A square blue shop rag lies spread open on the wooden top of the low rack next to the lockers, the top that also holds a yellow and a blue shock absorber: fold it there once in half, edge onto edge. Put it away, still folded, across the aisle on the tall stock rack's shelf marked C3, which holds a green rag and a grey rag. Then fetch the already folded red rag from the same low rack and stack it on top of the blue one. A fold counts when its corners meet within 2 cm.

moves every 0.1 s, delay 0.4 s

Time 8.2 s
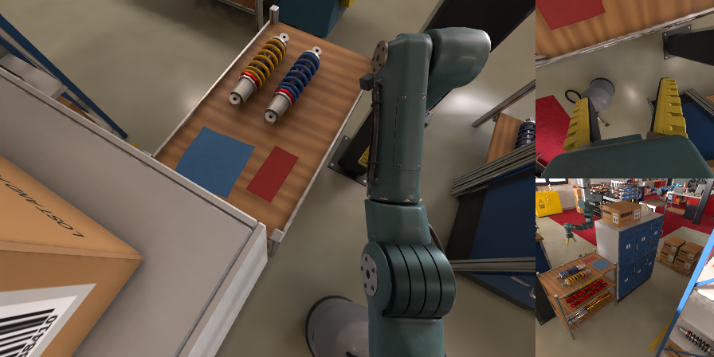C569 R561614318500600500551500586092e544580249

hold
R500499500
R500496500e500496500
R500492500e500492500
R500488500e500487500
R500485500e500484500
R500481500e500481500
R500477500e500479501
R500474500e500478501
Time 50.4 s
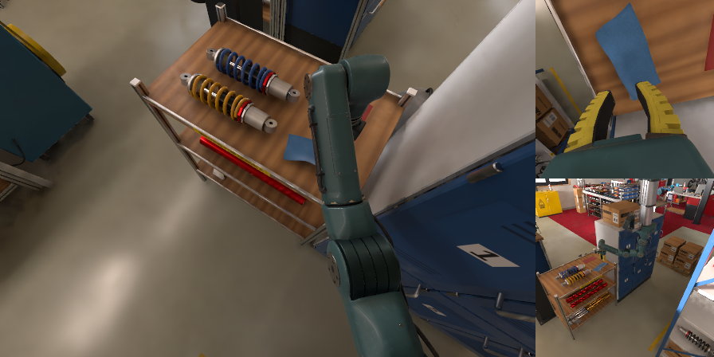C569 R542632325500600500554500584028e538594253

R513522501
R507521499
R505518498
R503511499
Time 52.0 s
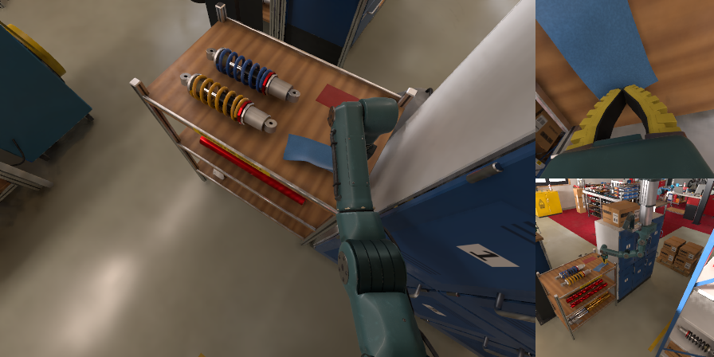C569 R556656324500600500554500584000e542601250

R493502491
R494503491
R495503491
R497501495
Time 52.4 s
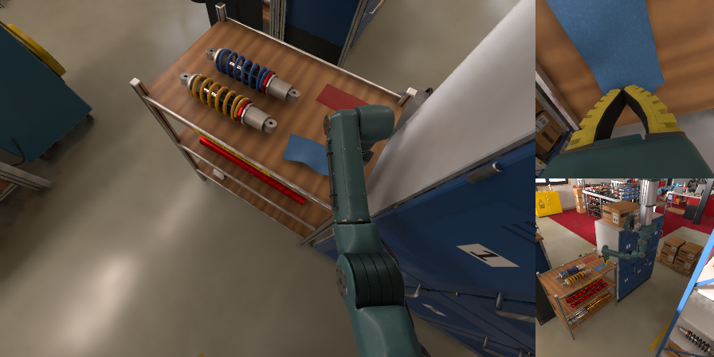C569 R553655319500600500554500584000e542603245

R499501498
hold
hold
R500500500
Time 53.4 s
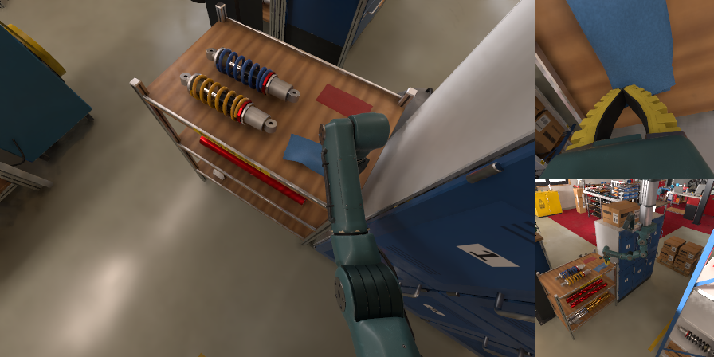C569 R550656316500600500554500584000e541604242

hold
hold
hold
R500501500
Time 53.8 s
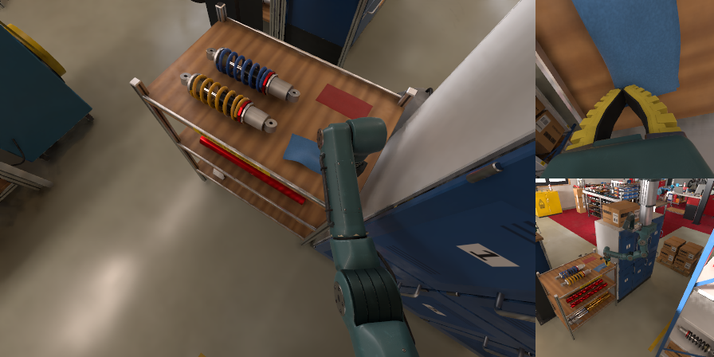C569 R550658314500600500554500584000e541605240

R500502500
R500502500
R500502500
R500503500
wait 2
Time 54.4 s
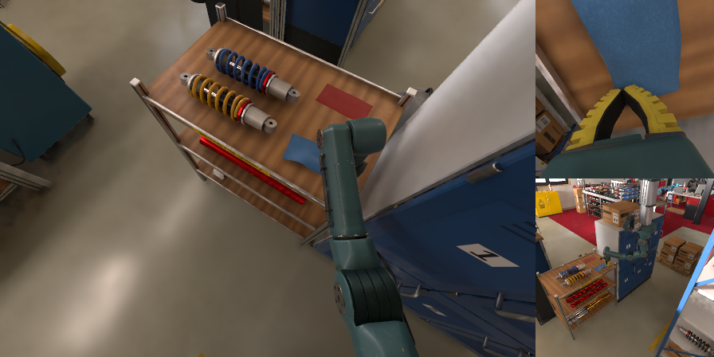C569 R550658314500600500554500584000e541605240

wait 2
R500493500
R499486501500500500514
R497481504500500500511
R494479507500499500540
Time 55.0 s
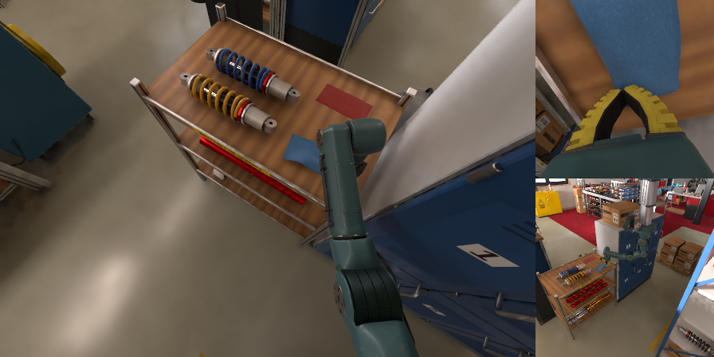C569 R550659314500600500554500584000e541605240

R489476514500497500500
R485473518499496500540
R483471520500496500539
R484473517500496500538
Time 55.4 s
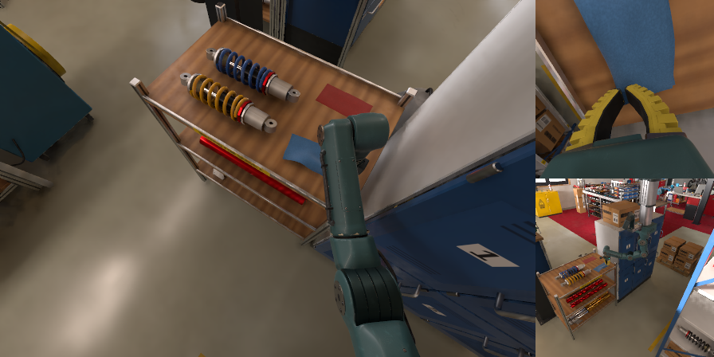C569 R549653315500600500554500584012e540603242

R487480512500497500500
R491486508500498500500
R495493503
hold
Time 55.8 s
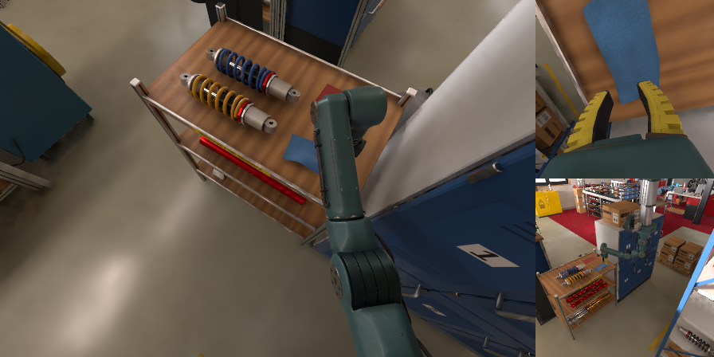C569 R542641323500600500549500587058e537597250

hold
hold
R498509502500500500504
R495520505500499501500
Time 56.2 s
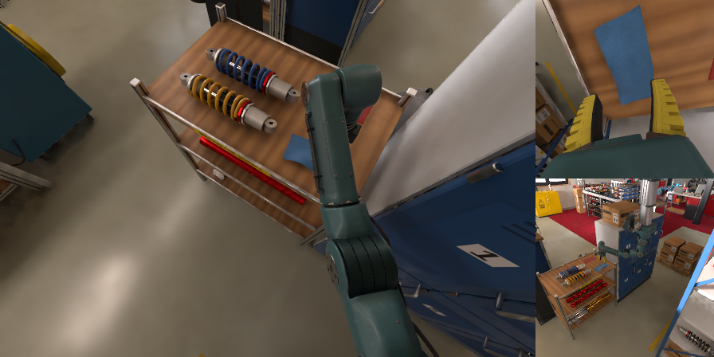C569 R539636326500600500547500588076e536595253

R491529507
R488532509
R490530507
R494526503
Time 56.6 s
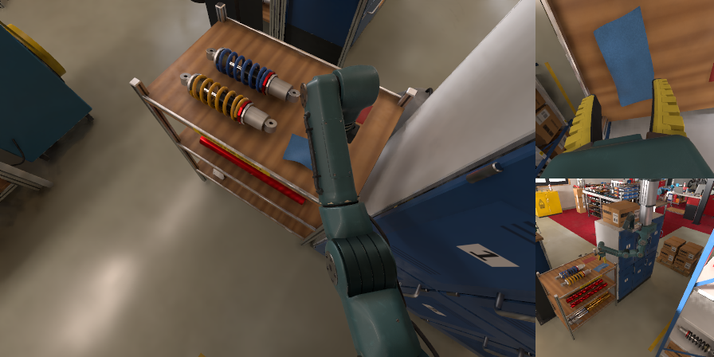C569 R538642327500600500547501589081e536596253

R498522500501500500503
R499517500
R500510500
R500503500501500500495
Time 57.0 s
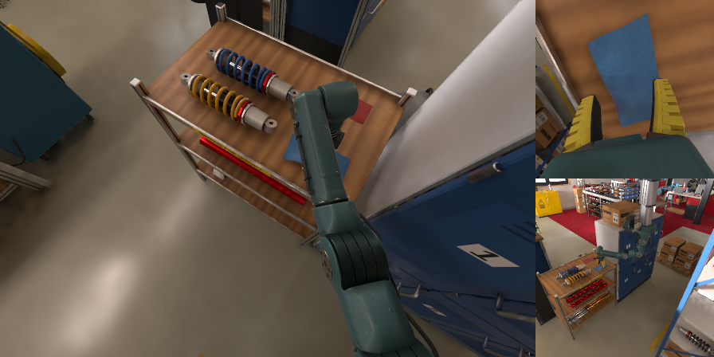C569 R534654329500600499546501589081e534598255

hold
R500500500500500500500
hold
hold
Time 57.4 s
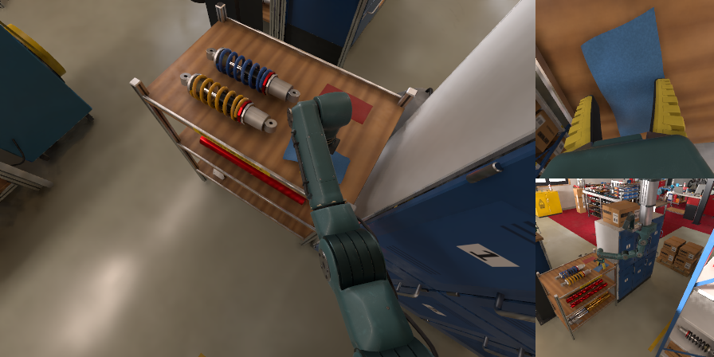C569 R534657329500600500546500589081e534600254

R500500499
hold
hold
hold
R500501500
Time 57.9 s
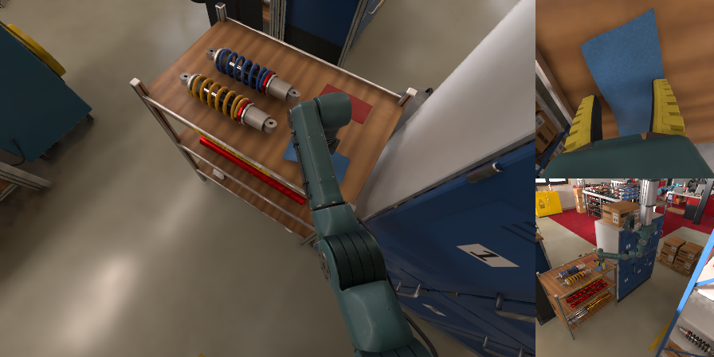C569 R534657329500600500546500589079e535600254

R500503500
R500504500
R500503500
R500503500
R500504500
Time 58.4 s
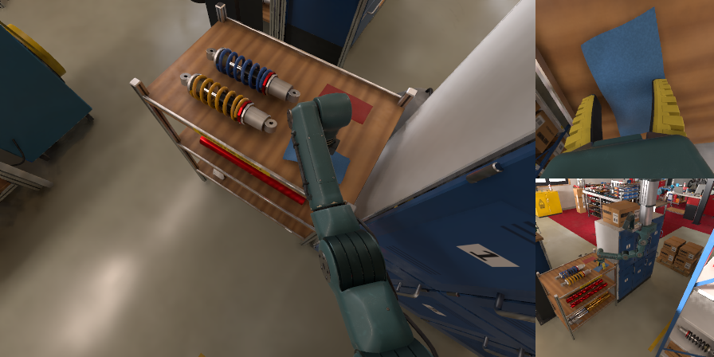C569 R534658329500600500546500589079e534600254

R500504499
R500504499
hold
hold
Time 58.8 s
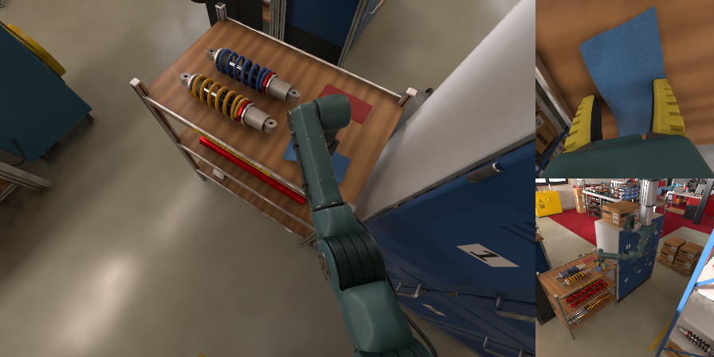C569 R534659329500600501546499589079e534600254

R501504499499500501492
R502504500499500501485
R502504500
R501505499498499500490
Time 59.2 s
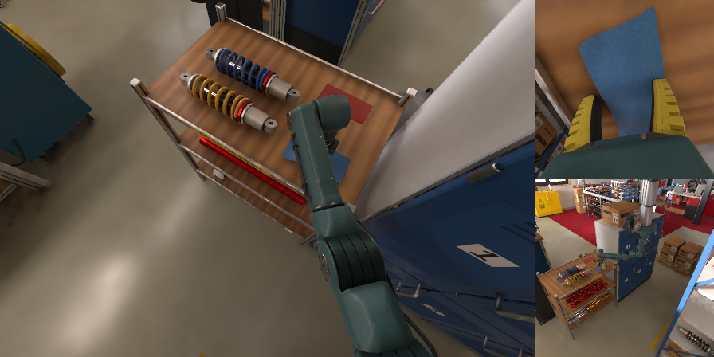C569 R534659329500600501546499589079e534600254

hold
R501506498498500501490
R500506499
R500507499497500501490
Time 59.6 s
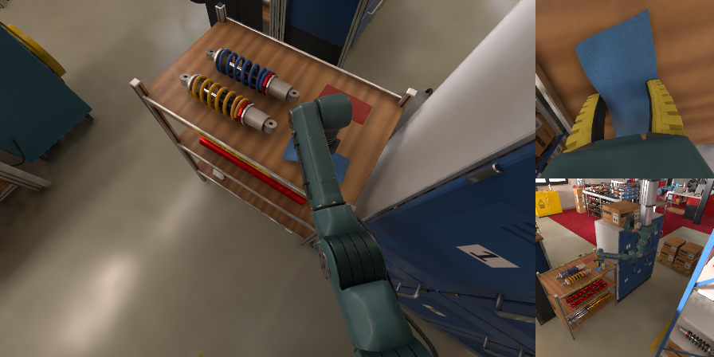C569 R535658331500600502546498589060e535600254

R500506498
R501507497498500500490
R500507497
R500507498498500501490
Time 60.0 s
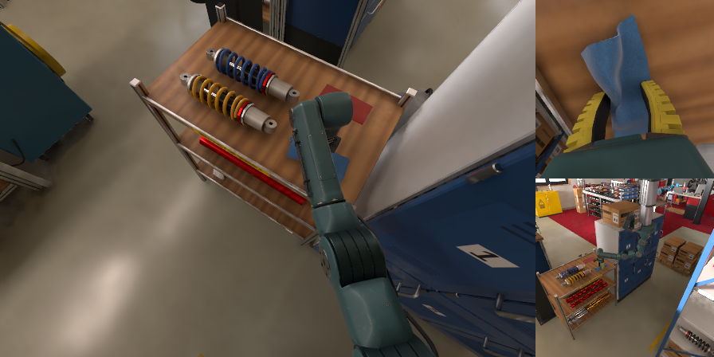C569 R535658332500600502546498589045e535599256

R501507498
R501507498498500501490
R501506498498500500500
R500506498498500500490
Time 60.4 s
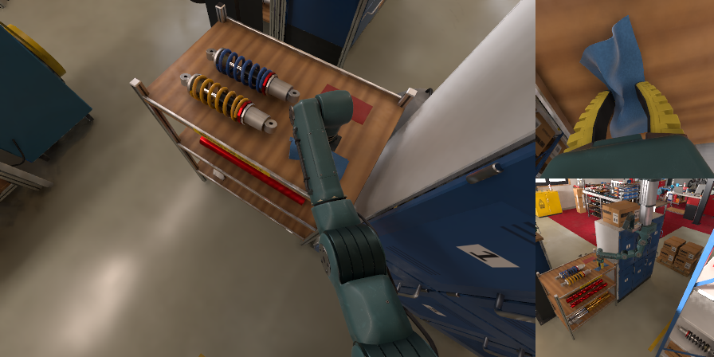C569 R536658333500600502546498589032e535599257

R500506498
R501506498499500500491
hold
R500505498499500500494
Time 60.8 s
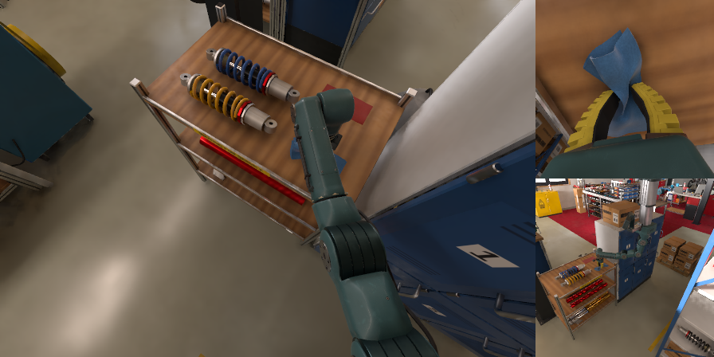C569 R536658334500600501546499589017e535598258

hold
R501505498
hold
hold
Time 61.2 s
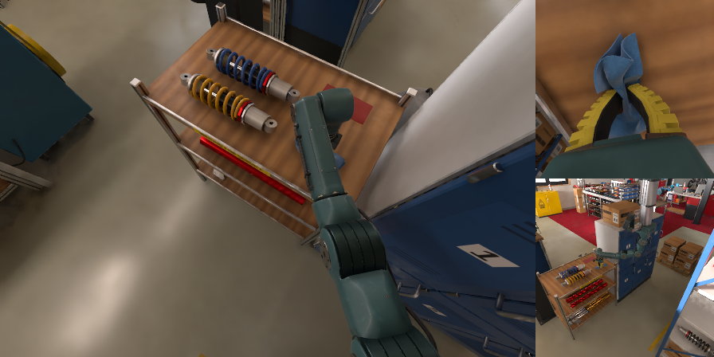C569 R536658334500600501546499589005e535598258

R501505498499500500490
hold
hold
hold
hold
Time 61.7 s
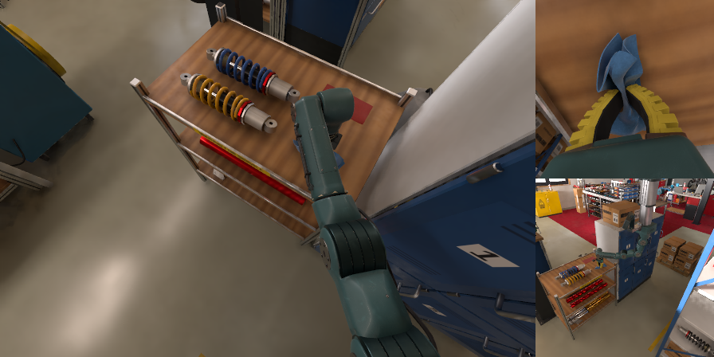C569 R536659334500600501547499589003e535598259

R501496498
R501485498
R502477499
R501473500
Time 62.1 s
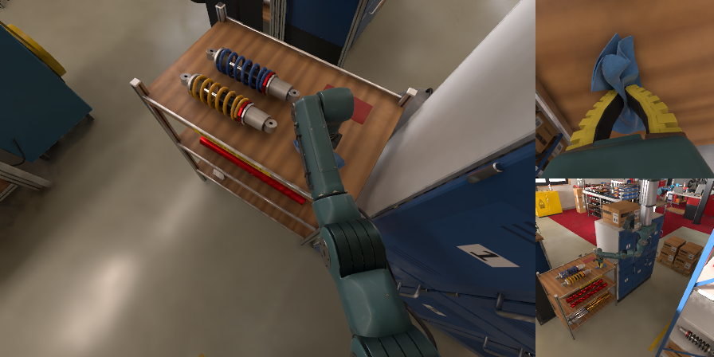C569 R536658334500600500547500588001e535598259

R499470499
R497466499500502500500
R497461498500503500500
R499457497499504500500
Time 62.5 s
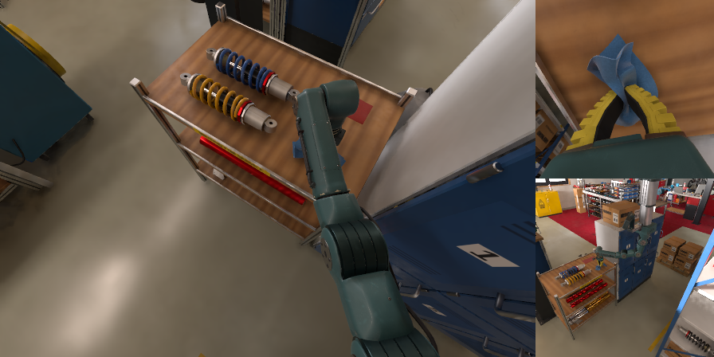C569 R537650333500600500546500589001e535596258

R498456499499504500500
R497460500499504500500
R496469500
R497478500499502500500
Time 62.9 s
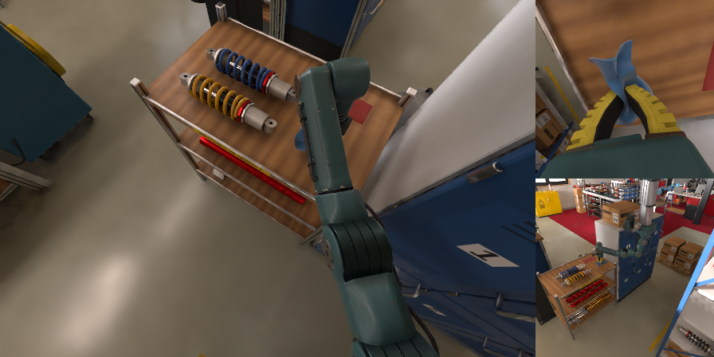C569 R536633332500600501550500587001e534592259

R498489499
hold
hold
hold
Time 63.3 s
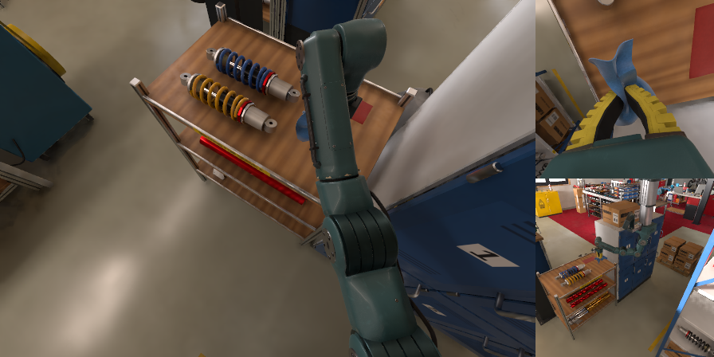C569 R535619332500600500554500584001e533586261

hold
hold
hold
hold
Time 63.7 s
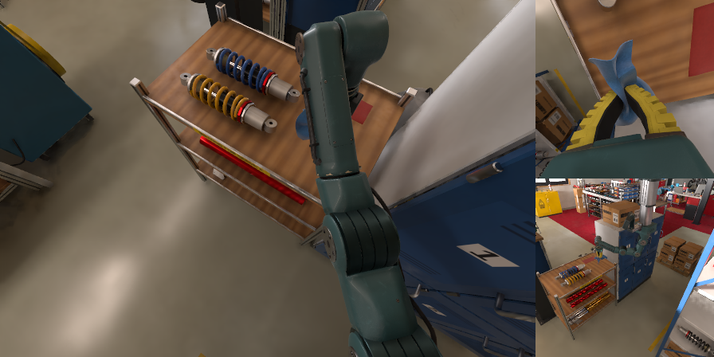C569 R534619332500600500554500584001e533585261

hold
hold
B500500503
B500501509
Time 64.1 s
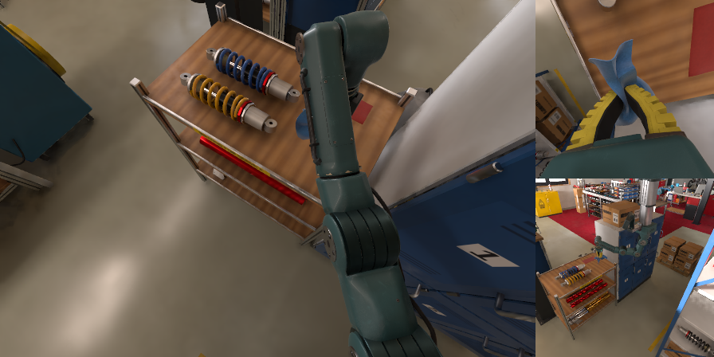C569 R535619332500600499554501584001e533585261

B500502516
R500500500 B500504523
Re500496497 B500505530
B500505537
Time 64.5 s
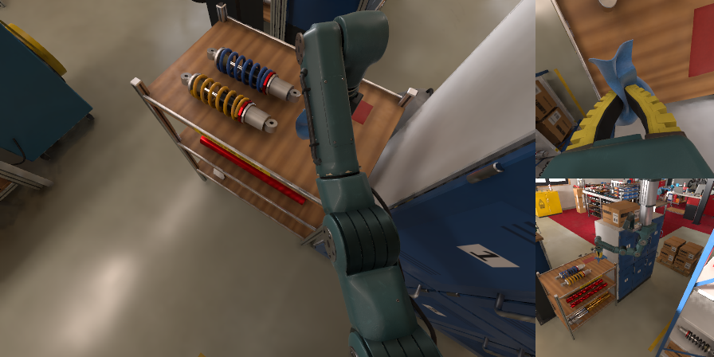C569 R535619332500600500554500584001e533585261

B501506543
B501507548
B501509554
B502510560
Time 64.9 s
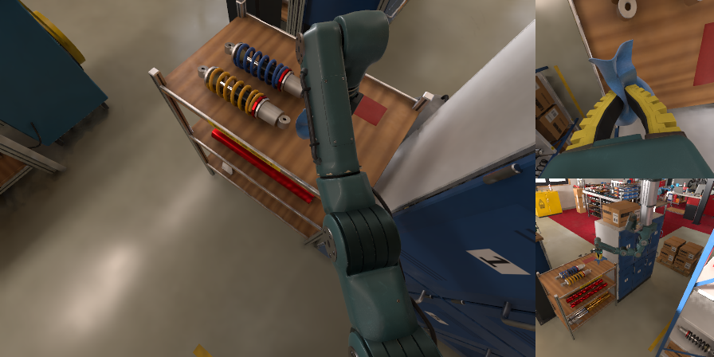C569 R535619332500600499554501584001e533584261

B503510565
B504511569
B504512572
B505513576
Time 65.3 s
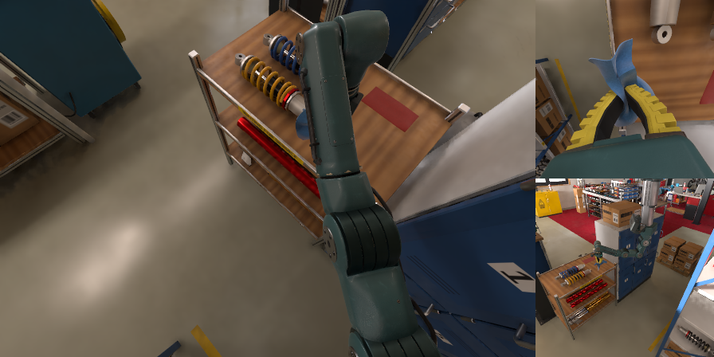C569 R535619332500600499554500584001e533584261

B507513579
R500500500501500501500 B508513581
R500500500 B508513583
B509513585
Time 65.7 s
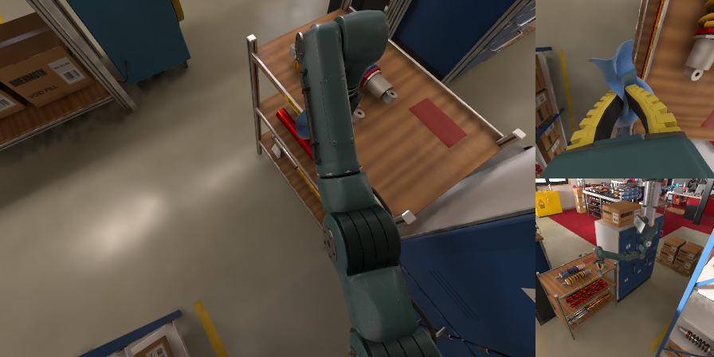C569 R535619332500600499554500584001e533584261

B511512585
B512511585
B512511585
B512510584
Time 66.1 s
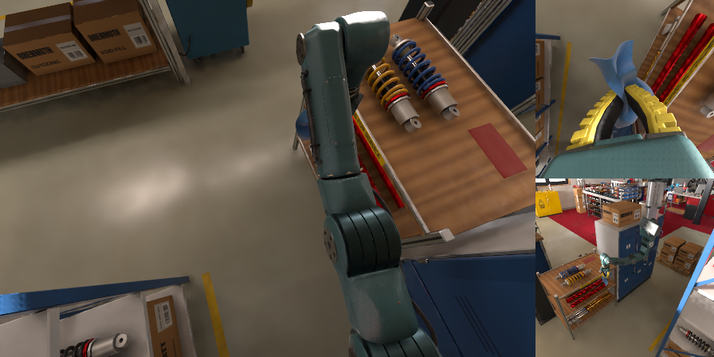C569 R535619332500600500554500584001e534584261

B512509582
B512508579
B512506576
B512505573
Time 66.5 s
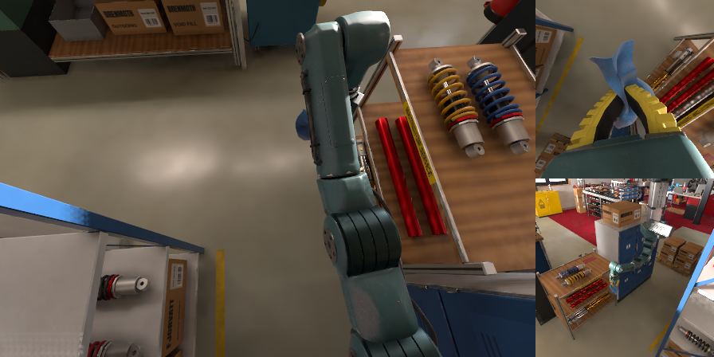C569 R535619332500600500554500584001e534584261

B511504569
B511503565
B510503560
B508502555
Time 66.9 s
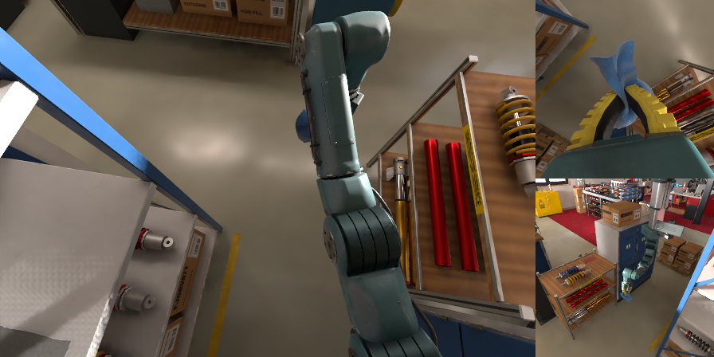C569 R535619332500600500554500584001e534584261

B507501550
B506501544
B506501537
B503500530
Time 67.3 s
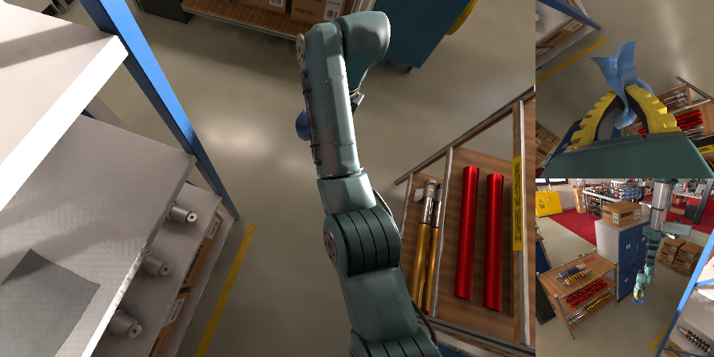C569 R535619332500600500554500584001e535584261

B501500524
B500500517
B500500510
hold
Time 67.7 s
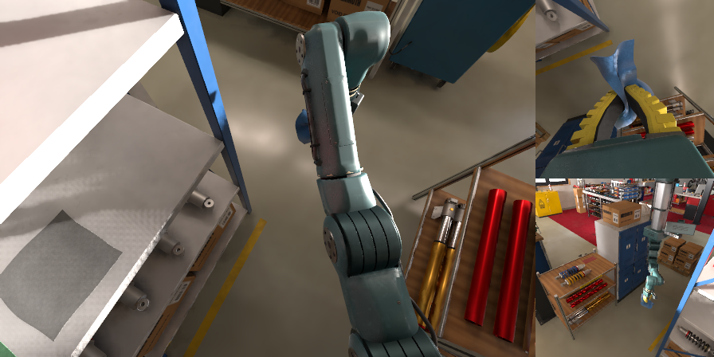C569 R535619332499600500554500584001e534584261

hold
hold
hold
hold
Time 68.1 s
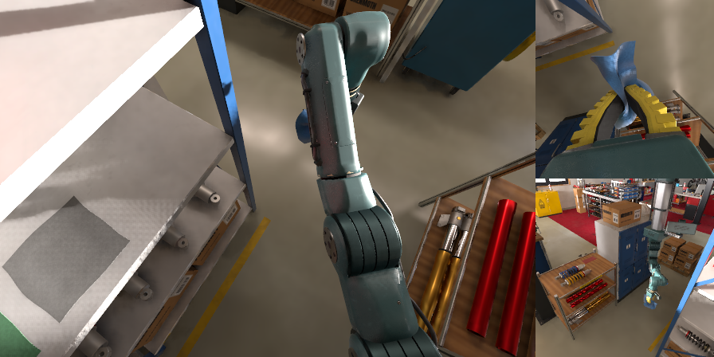C569 R535619332499600500554500584001e534584261

hold
hold
hold
hold
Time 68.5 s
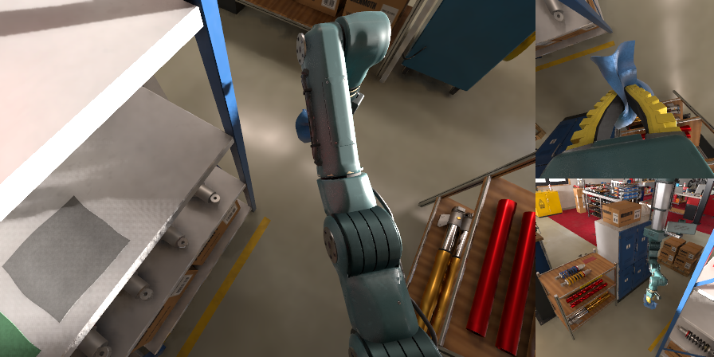C569 R535619332499600500554500584001e534584261

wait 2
R495500496500503501500
R489499492500507501500
R482499488500512502500
R478499486500515503500
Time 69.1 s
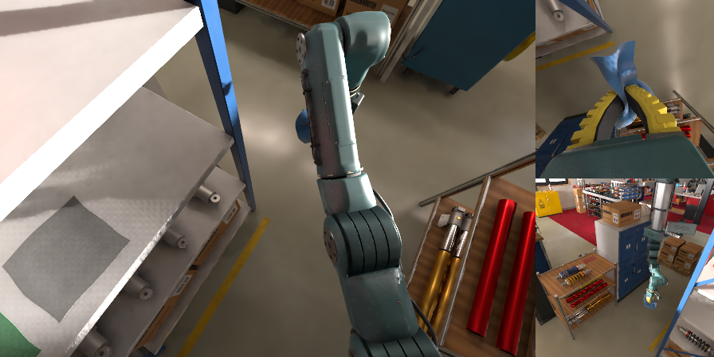C569 R535619332499600500554500584001e534584261

R475499484501517504500
R473499483501518504500
R472498483500519504500
R472498483500519504500
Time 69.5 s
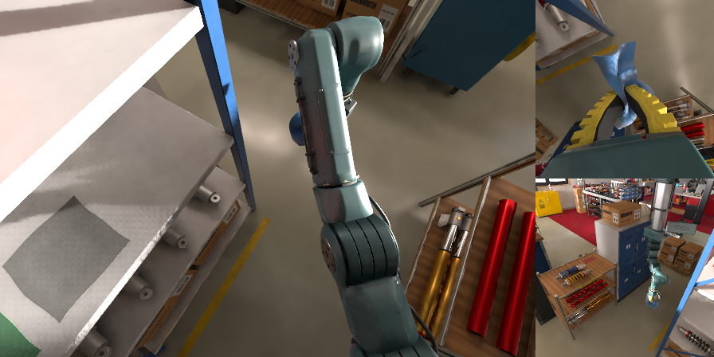C569 R528618327496600501567502574001e532586256

R471498482500518504500
R470500482500518504500
R470499483500519504500
R470498482500519505500
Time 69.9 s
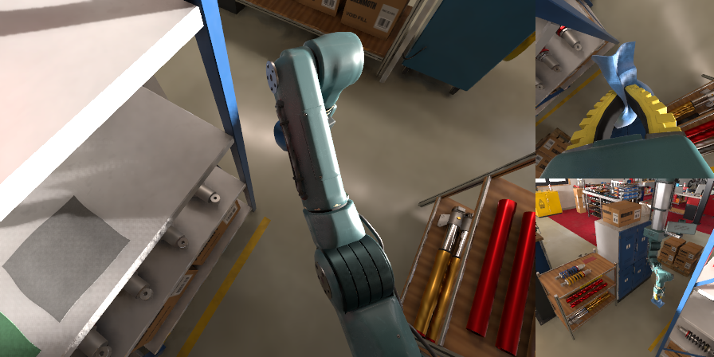C569 R516617320492600505585505553001e530588248

R470499482499518506500
R469500481499518507500
R467500481499518507500
R464500479499518507500
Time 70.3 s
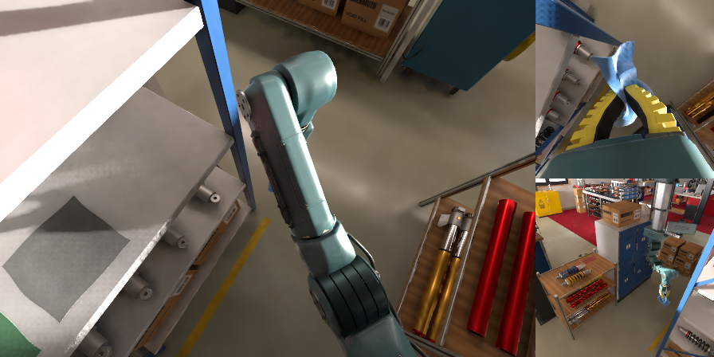C569 R501617311487599509596511525001e528590241

R463500480499518507500
R464500481499518507500
R465500484499517508500
R465501488499517510500
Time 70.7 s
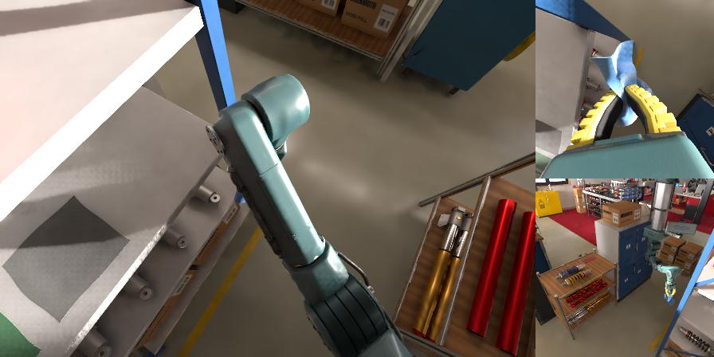C569 R487617303480597512598520498001e527592235

R466502492500516512500
R467503494500515512500
R470502496500513512500
R473501498500511511500
